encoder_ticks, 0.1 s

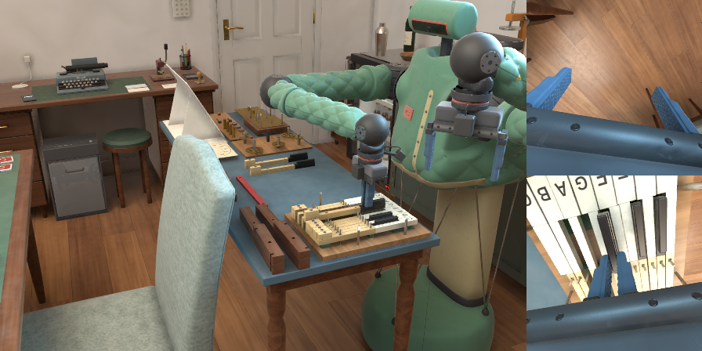R joints 94 -5 -89 98 -87 90 -77, 542 343 902, 1 0 -100, 0 100 0, 9. L joints 147 82 -120 91 97 -116 48, 597 752 1165, 0 0 -100, -64 77 0, 110. Torso joints 521. Camera 1269 1499 1557, -31 -86 -39, -94 35 -2
3120,1993,1039,3160,1061,3074,1168,9,3724,2982,687,3082,3156,723,2599,110,521

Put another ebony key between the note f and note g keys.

3112,1993,1042,3149,1077,3078,1157,0,3724,2982,687,3082,3155,723,2599,110,521
